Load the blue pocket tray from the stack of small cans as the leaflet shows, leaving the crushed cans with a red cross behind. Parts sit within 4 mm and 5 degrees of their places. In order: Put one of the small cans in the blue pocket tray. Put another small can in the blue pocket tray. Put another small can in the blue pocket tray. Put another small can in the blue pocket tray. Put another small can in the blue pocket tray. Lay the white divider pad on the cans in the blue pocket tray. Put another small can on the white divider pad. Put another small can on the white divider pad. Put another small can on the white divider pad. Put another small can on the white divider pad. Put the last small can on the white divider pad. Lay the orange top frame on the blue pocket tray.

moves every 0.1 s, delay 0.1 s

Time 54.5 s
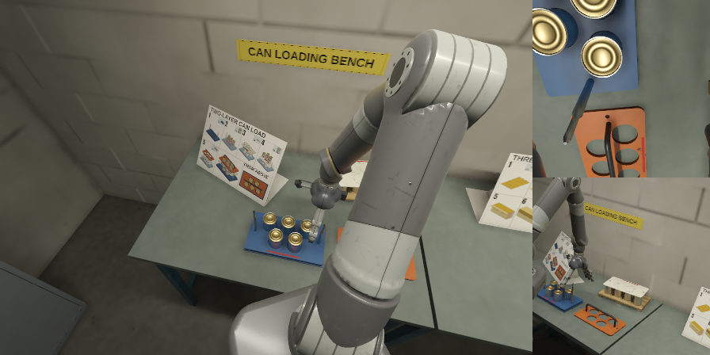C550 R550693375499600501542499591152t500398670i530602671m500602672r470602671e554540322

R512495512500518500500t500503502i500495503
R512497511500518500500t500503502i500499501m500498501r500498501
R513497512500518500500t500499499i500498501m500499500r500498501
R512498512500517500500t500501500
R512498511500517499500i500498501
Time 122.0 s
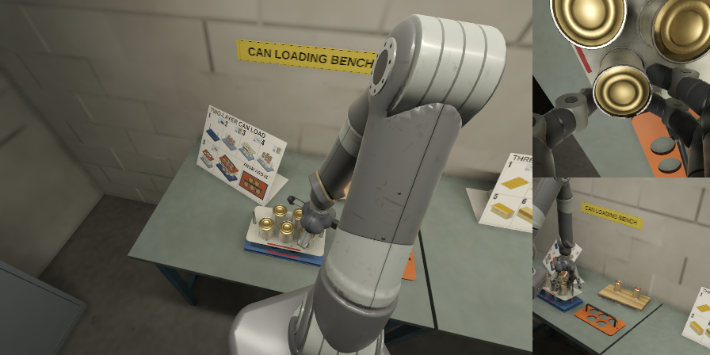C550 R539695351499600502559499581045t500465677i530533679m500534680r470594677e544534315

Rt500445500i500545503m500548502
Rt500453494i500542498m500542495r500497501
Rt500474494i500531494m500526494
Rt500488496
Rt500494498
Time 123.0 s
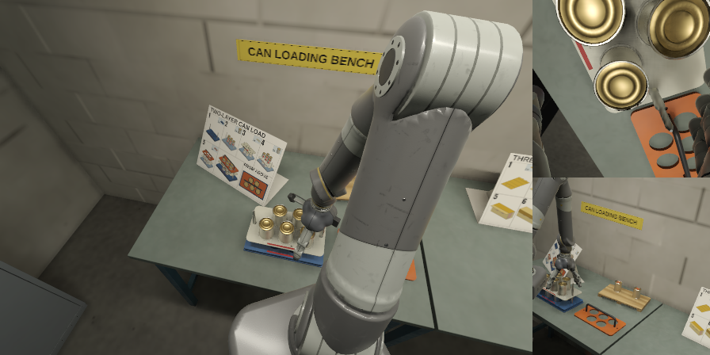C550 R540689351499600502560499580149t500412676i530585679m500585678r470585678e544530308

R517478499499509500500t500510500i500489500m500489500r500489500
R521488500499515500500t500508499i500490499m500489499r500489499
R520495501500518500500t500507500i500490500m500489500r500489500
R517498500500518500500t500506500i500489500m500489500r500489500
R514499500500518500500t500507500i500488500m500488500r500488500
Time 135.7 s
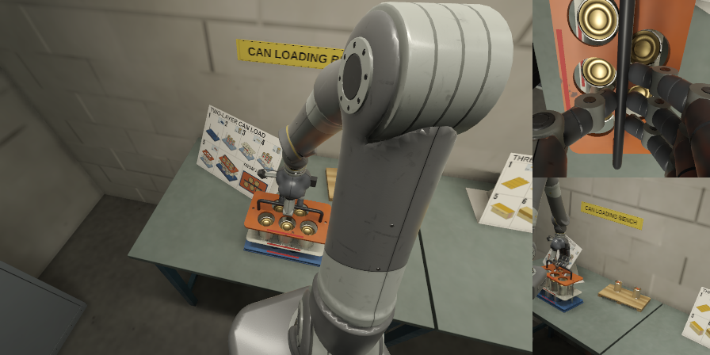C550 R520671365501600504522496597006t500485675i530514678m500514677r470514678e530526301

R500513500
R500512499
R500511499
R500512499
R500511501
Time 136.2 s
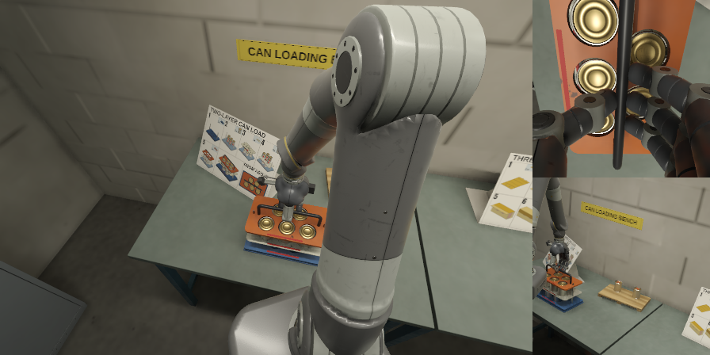C550 R520679365501600504522496597006t500485675i530514678m500514677r470514678e531529308

R500510500
R500505500
hold
hold
R500500500t500516493i500490496m500491496r500490496
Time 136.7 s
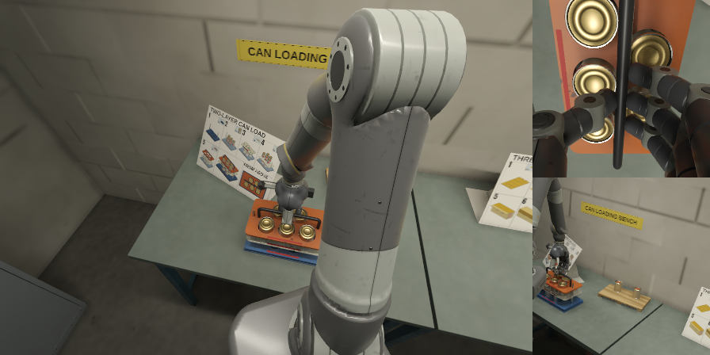C550 R520682365501600504522496597006t500485675i530514678m500514677r470514678e530530310

Rt500505498i500497499m500497499r500496499
Rt500499500i500501500m500501500r500501500
Rt500498500i500502500m500502500r500502500
Rt500497500i500503500m500503500r500504500
Rt500496500i500504500m500504500r500504500
Rt500494500i500505500m500505500r500505500
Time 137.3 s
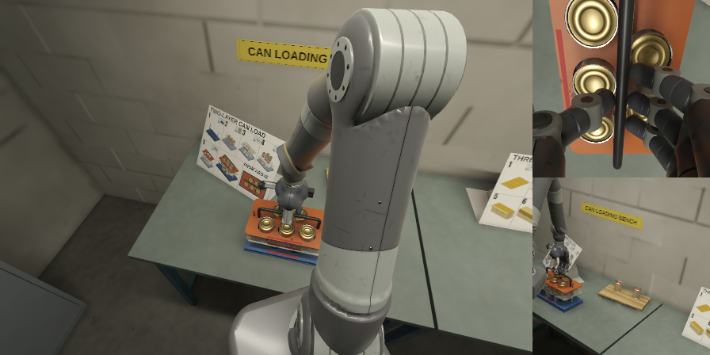C550 R520682365501600504522496597013t500481675i530517678m500517678r470518678e530530310

Rt500496500r500504500
Rt500497500i500503500
hold
R500499500t500495500i500505500m500505500r500504500
R500494500t500487500i500513500m500513500r500512500
R500487500t500480500i500520500m500520500r500520500
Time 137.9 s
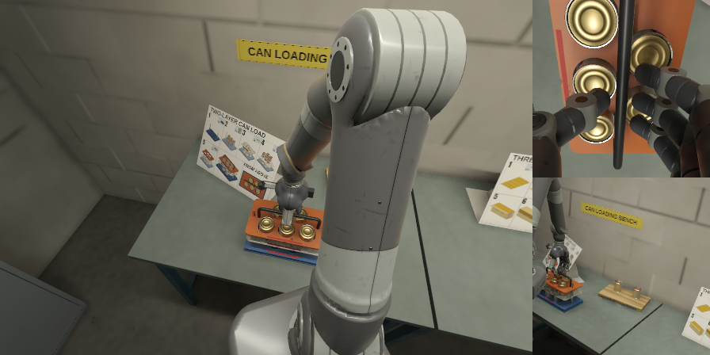C550 R520682365501600504522496597025t500475676i530523678m500523678r470523678e530530309

R500478500t500474501i500523501m500523501r500526500
R500470500t500480500i500519500m500519500
R500462500
R500458500
R500461499
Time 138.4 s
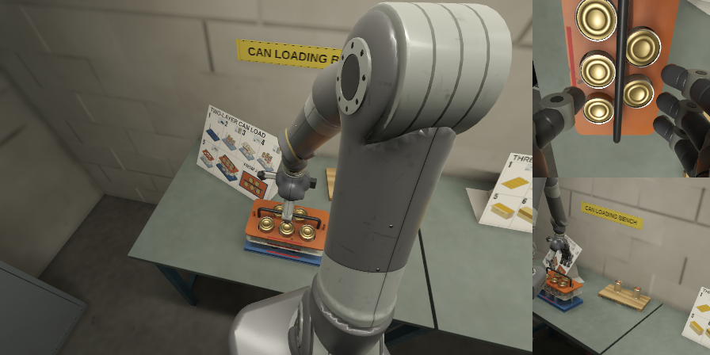C550 R520666366501600504522495597077t500449676i530549678m500549678r470550678e530524294

R500468500
R500477501
R500485500
R500493500
hold
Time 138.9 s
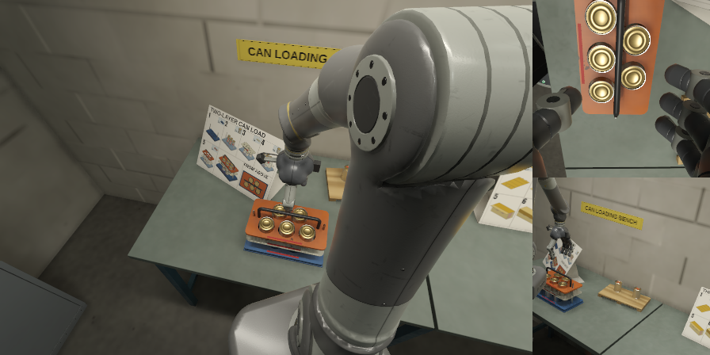C550 R520652365501600504522496597080t500447676i530550678m500550678r470550678e529522285

hold
hold
hold
hold
hold
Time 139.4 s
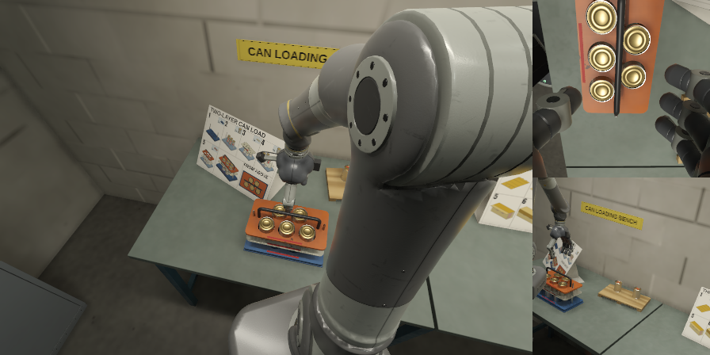C550 R520652365501600504522496597080t500447676i530550678m500550678r470550678e529523285

hold
hold
hold
hold
hold
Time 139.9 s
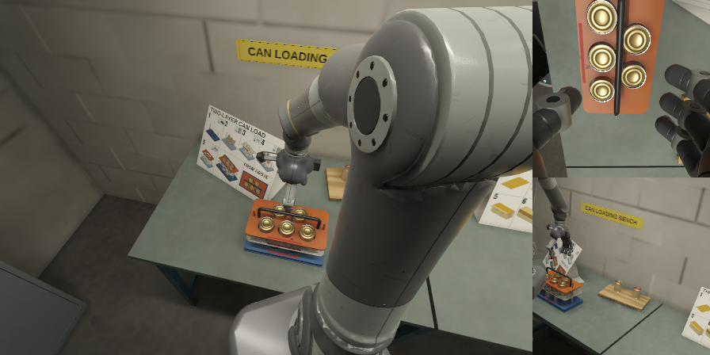C550 R520652365501600504522496597080t500447676i530550678m500550678r470550678e529523285

done
